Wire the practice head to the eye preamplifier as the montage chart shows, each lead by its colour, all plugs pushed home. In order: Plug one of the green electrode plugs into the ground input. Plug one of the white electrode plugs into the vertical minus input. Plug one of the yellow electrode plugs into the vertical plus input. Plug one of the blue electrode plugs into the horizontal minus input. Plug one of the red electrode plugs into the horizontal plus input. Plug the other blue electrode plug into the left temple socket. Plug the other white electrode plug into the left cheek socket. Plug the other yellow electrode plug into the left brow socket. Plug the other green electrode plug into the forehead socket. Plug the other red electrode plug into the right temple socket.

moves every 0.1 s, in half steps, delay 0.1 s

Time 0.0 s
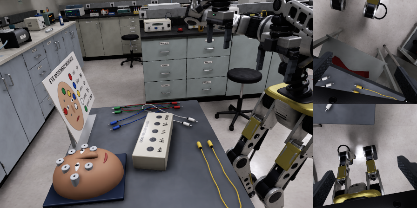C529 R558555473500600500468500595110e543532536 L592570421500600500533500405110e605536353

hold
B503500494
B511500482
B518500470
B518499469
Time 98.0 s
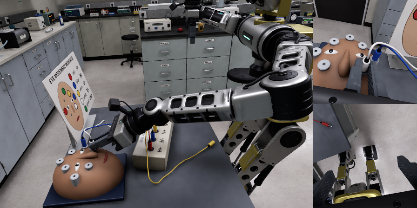C529 R536555501500600500506500600110e546530565 L447597372412547502502500600011e559550345

hold
hold
L501516496
L500498497
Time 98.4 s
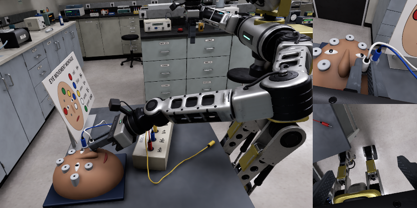C529 R536555501500600500506500600110e546530565 L447597372412548502502500600011e559550345

L500494497
hold
hold
hold
L503494497500500500514
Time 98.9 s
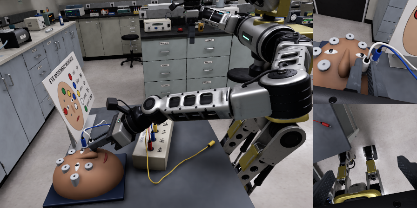C529 R535555501500600500506500600110e546530565 L447597372414550502502500600011e559549345

L503494497500500500512
hold
hold
L500498500
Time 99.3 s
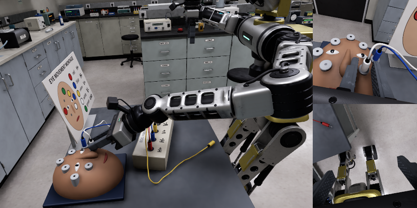C529 R535555500500600500506500600110e546530565 L448596371414550502502500600023e559548344

L510484498
L524470498
L537456499
L545446504501500499500e542482482
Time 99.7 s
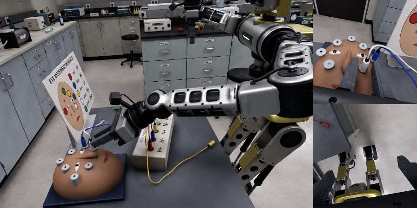C529 R535555501500600500506500600110e546530565 L452591371414550502502500600023e564547342

L555440511507498487500e543474483
L567442522515498473509
L576462545522500460500
L579486562526498453500
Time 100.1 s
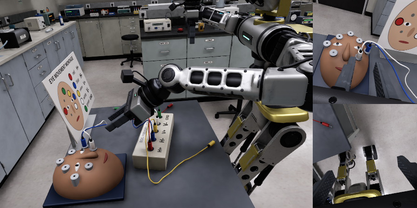C529 R535555501500600500506500600110e546530565 L466579376423564506500490599032e572542339

L586498560524496448500
L595500548523494447500
L600500537521494446500
L601500530520492447500
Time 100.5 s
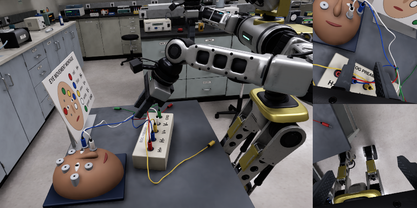C529 R535555501500600500506500600110e546530565 L486579387451586517489475596032e573540339

L603504528517490447500
L604510527514490444500
L601518521513490443500e503494500
L598530516510488443500
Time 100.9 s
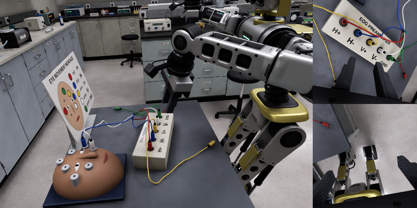C529 R535555501500600500506500600110e546530565 L505580392481595524474472592032e574540338

L589548505508488445500
L579564495507490443500
L569576488504490443500
L559580490501490446500
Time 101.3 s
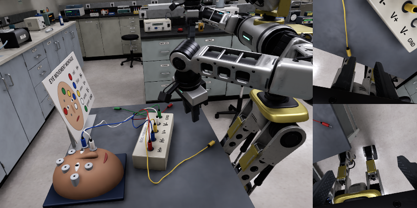C529 R535555500500600500506500600110e546530565 L525593392523593529455483588032e574542338

L548574496497492453500
L535562500496494463500
L523550505498496476500
L514538505500498486500
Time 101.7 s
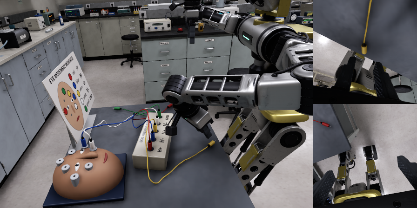C529 R535555501500600500506500600110e546530565 L533606391545584530448497586032e570544339

L507522504498500493500
hold
L500500500
hold
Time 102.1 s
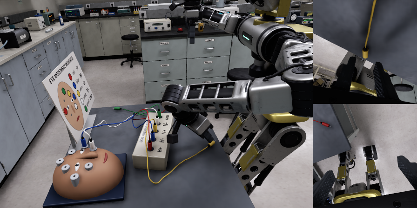C529 R535555501500600500506500600110e546530565 L534610392549582529448501585032e567545341

L501502501
L509516508501504501500e493498504
L517530514501510501500
L517534514501510501500
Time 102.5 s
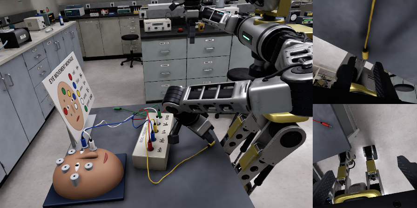C529 R535555501500600500506500600110e546530565 L536613394550582528451500587032e566545341

L516532512500506500500
L512524508500504500500
L507518507
L506514506
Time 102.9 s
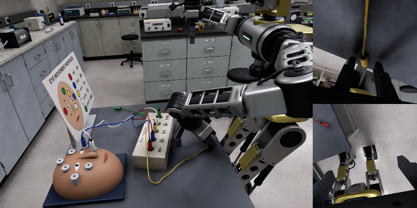C529 R535555501500600500506500600110e546530565 L539619396551582527454499589032e565546341

L506512503
hold
hold
L500500500500500500468
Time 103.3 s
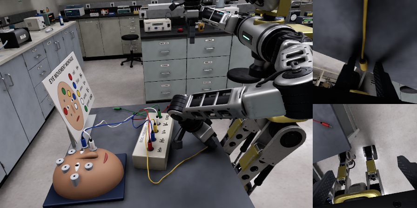C529 R535555501500600500506500600110e546530565 L540620396551582527454499589032e565547341

hold
hold
hold
hold
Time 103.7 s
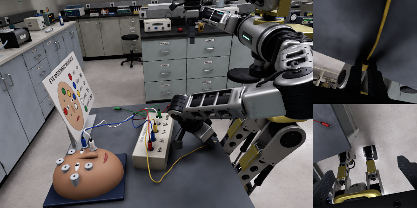C529 R535555501500600500506500600110e546530565 L540620396551582527454499589012e565547341

hold
L499482499501500501500
L497462497502502504500
L490444499507504513500
L480430501513508521500
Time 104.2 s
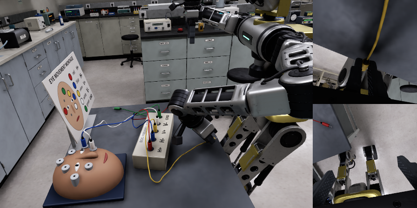C529 R535555501500600500506500600110e546530565 L539615396549583527455497589011e567546341

L467412499516512532500
L455398498517514538500
L443392496518516542500
L431392495517518543500
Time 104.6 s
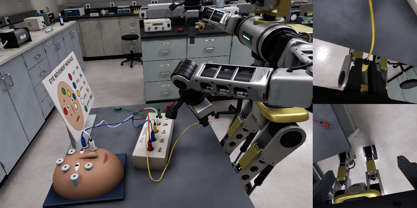C529 R535555501500600500506500600110e546530565 L531595396530589534467476591011e575544338

L419402492515518545500
L405414490513518548500e485474507
L391434482510518548500
L380454475507518548500
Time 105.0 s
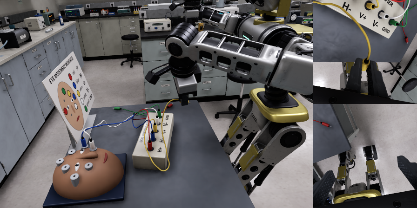C529 R535555501500600500506500600110e546530565 L509573393500591542494458591011e572538339

L375478469506516549500
L375494464501516551500
L377502461499516551500
L377502458496514551500
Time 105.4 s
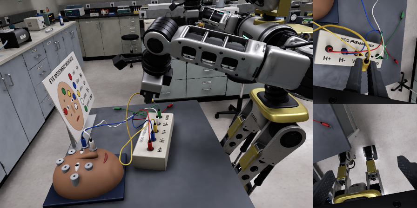C529 R535555501500600500506500600110e546530565 L483570386474585546522459589011e565538342

L376502457494512552500e468502516
L376504454493512551500e460504522
L376506451490512551500e451510528
L377512450487510551500
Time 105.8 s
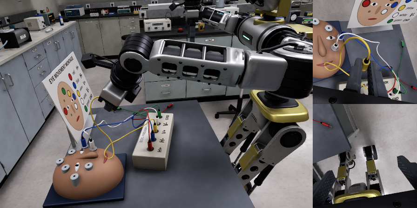C529 R535555501500600500506500600110e546530565 L456570376449573546543475587011e556539347

L384524454486508550500
L399542462486506544500
L432562482489502529500
L463574498495500514500
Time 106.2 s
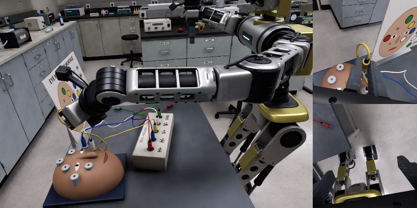C529 R535555501500600500506500600110e546530565 L437576369432559543552497585011e547544354

L482566505
L489552506
L493540504
L496530504
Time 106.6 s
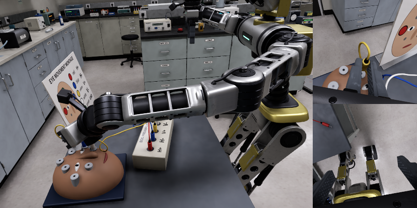C529 R535555501500600500506500600110e546530565 L433589370430557543552500585011e542553358

L497516503
hold
hold
L500500500
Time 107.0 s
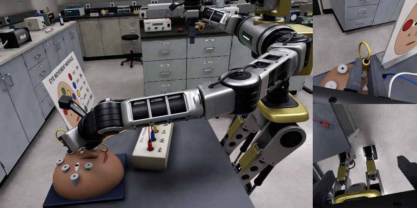C529 R535555501500600500506500600110e546530565 L432591370430558543552500586011e542554359

L500502500
L500508500
L501514499
L501514499
L501514499
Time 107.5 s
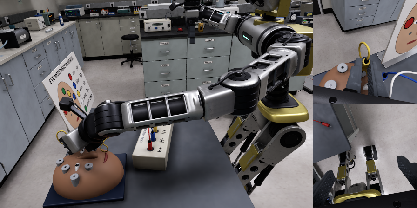C529 R535555501500600500506500600110e546530565 L432593370430558543552500585011e541554359

L500516500
L500516500
hold
hold
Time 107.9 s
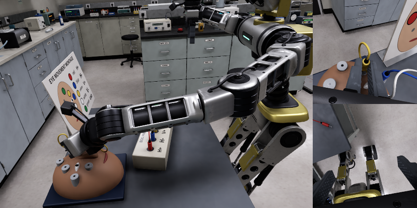C529 R535555501500600500506500600110e546530565 L432595370430557543552500585011e541556360

hold
L501520499
L501532499
L501538499
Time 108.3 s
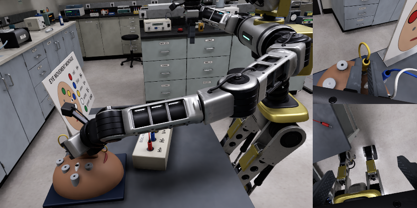C529 R536555501500600500506500600110e546530565 L432596370429556543552500586011e541557360

L499542499
hold
hold
L500540500
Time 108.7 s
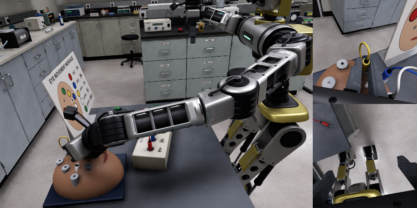C529 R536555501500600500506500600110e546530565 L432597370428554544552499586011e541558360

hold
hold
hold
L501518501
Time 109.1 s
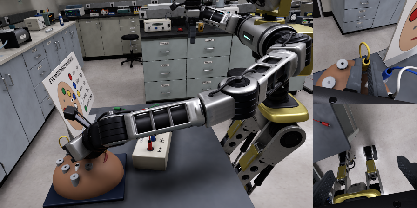C529 R536555501500600500506500600110e546530565 L432597370428554544552499586011e541558360

L503500503
L503496503
hold
hold
